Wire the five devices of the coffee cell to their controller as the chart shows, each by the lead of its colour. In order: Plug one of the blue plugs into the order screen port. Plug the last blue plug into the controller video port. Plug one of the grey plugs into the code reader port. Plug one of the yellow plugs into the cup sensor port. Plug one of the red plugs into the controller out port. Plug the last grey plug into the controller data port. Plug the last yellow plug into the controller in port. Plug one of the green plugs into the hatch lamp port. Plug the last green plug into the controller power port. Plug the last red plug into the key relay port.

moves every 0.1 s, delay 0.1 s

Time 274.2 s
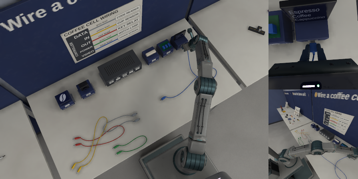C569 R588855461478590538587500550020e592777355

R495499509502500501500
R493499509
R494499508
hold
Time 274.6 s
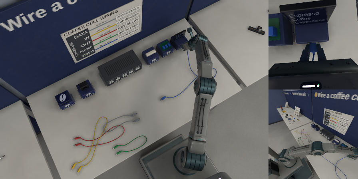C569 R587855462478590538587501550020e591779356

hold
R496499504501500500500
R498499501500500500500
R499499499500500500500
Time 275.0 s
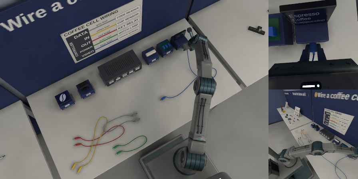C569 R587855462479590537587500550020e591779356

R499499498500500500500
R500499498
hold
hold
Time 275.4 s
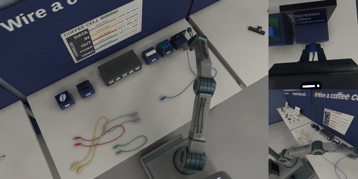C569 R587855462479590537587500550020e591778356

R499499498499500500512
R500499498
hold
hold
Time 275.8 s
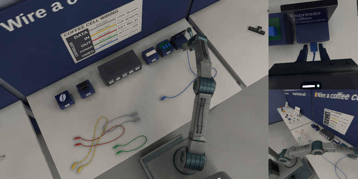C569 R587855462479591536587500550032e591778356

hold
hold
R501491493
R502482484500499500500
R497476472499493502500
